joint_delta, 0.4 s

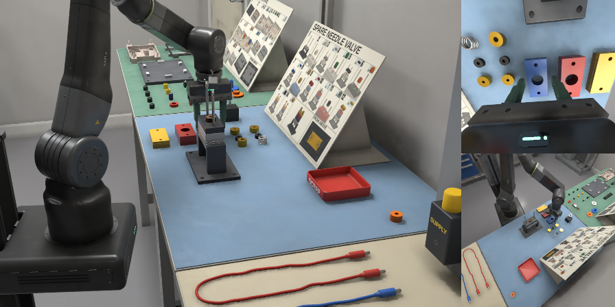R joints -53 25 97 0 58 -49, 364 292 33, 0 0 -100, -98 -20 0, 56. Torso joints 380. Base. Camera 363 -1150 598, 3 91 -41, 100 -4 -1

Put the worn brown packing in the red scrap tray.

R502442442499617498488 B500500500
